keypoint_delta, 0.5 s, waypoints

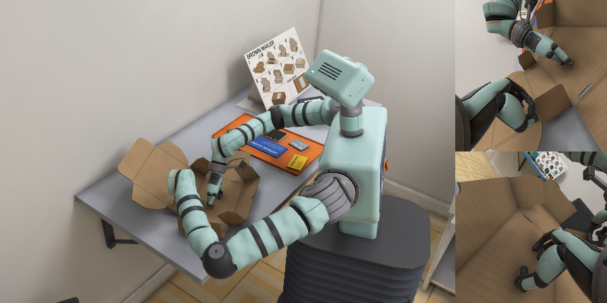R -39 1098 1206, 0 100 0, -40 1 -92, 24, tips 16 14 90, 14 64 90, 5 37 61. L -161 1020 1145, -34 94 11, -15 6 -99, 0, tips 12 -35 90, 16 -42 91, 5 -38 53. Base. Camera 1098, 0 59 81, 100 0 0

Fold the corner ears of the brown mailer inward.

R499506502504501507496501489t494494500i499506501m500500502 L547510485502501494503500503t504486491i503514489m500500500 B500500500
